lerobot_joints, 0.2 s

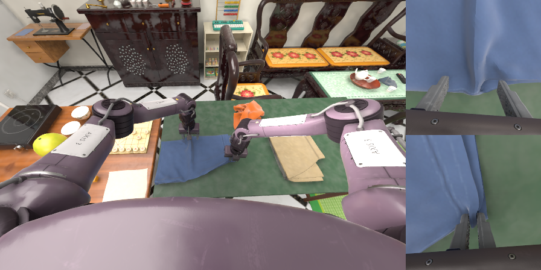R joints 79 28 -125 88 -50 -9 -29, 430 -154 787, 0 -1 -100, -1 -100 1, 11. L joints 72 10 -107 51 -63 -2 -44, 551 93 809, 0 0 -100, -4 100 0, 72. Torso joints 821. Base. Head 2 58. Camera 127 2 1518, 53 2 -85, 4 -100 0
{"right_j1.pos": 79.1, "right_j2.pos": 27.8, "right_j3.pos": -125.3, "right_j4.pos": 88.4, "right_j5.pos": -49.6, "right_j6.pos": -9.0, "right_j7.pos": -28.9, "right_grip.pos": 10, "left_j1.pos": 72.0, "left_j2.pos": 9.9, "left_j3.pos": -107.2, "left_j4.pos": 51.1, "left_j5.pos": -63.3, "left_j6.pos": -1.8, "left_j7.pos": -44.4, "left_grip.pos": 66, "t1.pos": 821.0, "forward.pos": 0.0, "left.pos": 0.0, "turn_left.pos": 0.0, "pan.pos": 2.1, "tilt.pos": 57.5}

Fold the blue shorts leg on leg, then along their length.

{"right_j1.pos": 79.2, "right_j2.pos": 27.9, "right_j3.pos": -125.2, "right_j4.pos": 88.5, "right_j5.pos": -49.6, "right_j6.pos": -8.9, "right_j7.pos": -28.9, "right_grip.pos": 24, "left_j1.pos": 72.0, "left_j2.pos": 9.9, "left_j3.pos": -107.2, "left_j4.pos": 51.1, "left_j5.pos": -63.3, "left_j6.pos": -1.8, "left_j7.pos": -44.4, "left_grip.pos": 66, "t1.pos": 821.0, "forward.pos": -0.1, "left.pos": 0.0, "turn_left.pos": 0.0, "pan.pos": 2.2, "tilt.pos": 57.5}
